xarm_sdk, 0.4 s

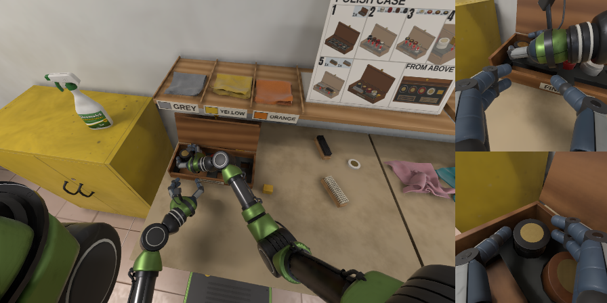R 560 275 857, 61 69 -39, 78 -60 16, 57, tips 0 -37 145, 12 37 147, -12 37 147. L 403 214 890, 92 21 -33, 22 -98 1, 56, tips 0 37 145, 12 -36 147, -12 -36 147. Base. Camera 105 12 1531, 59 9 -80, 14 -99 0
right.set_servo_cartesian([559.5, 275.4, 856.6, 158.5, -64.9, 72.2])
right.set_gripper_position(385)
right.move_thumb(0.0, -37.4, 145.4)
right.move_index(11.5, 36.6, 147.0)
right.move_middle(-11.5, 37.1, 146.9)
left.set_servo_cartesian([402.8, 214.3, 889.9, 178.8, -70.9, 13.8])
left.set_gripper_position(378)
left.move_thumb(0.0, 37.2, 145.4)
left.move_index(11.5, -35.6, 146.6)
left.move_middle(-11.5, -36.3, 146.6)
base.move(0.0, 0.0, 0.0)

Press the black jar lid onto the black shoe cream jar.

right.set_servo_cartesian([559.5, 275.0, 861.8, 158.5, -64.9, 72.2])
right.set_gripper_position(383)
right.move_index(11.5, 36.5, 147.0)
right.move_middle(-11.5, 36.7, 146.9)
left.set_servo_cartesian([402.7, 214.1, 890.0, 178.8, -71.0, 13.8])
left.set_gripper_position(375)
left.move_thumb(0.0, 36.6, 145.4)
left.move_index(11.5, -35.5, 146.5)
left.move_middle(-11.5, -36.8, 146.4)
